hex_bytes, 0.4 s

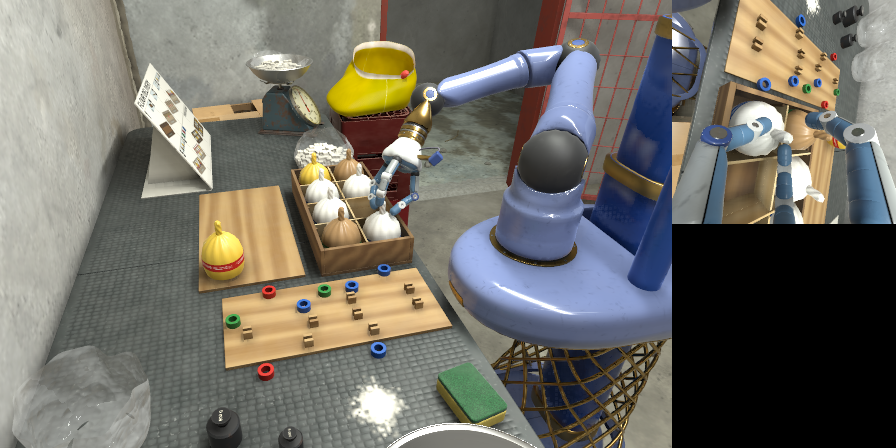R 97 507 882, -40 71 -58, -90 -43 8, 41, tips 0 -24 146, 31 18 147, -21 13 147. Base. Camera 632, -1 53 85, 100 1 0

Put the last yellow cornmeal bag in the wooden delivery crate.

8068087C1800800800C158008008007BF7D680080D7F37FA800800800
